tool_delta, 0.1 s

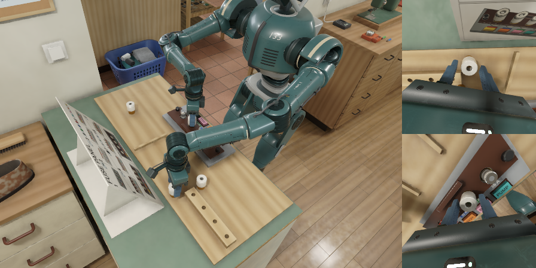R 5 797 840, 0 100 0, 1 0 100, 46. L -50 813 521, -6 100 -2, -37 0 93, 51. Base. Camera 873, 4 73 69, 100 -5 0

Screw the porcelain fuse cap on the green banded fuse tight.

R500500500500500442500 L501500503500500500500 B500500500
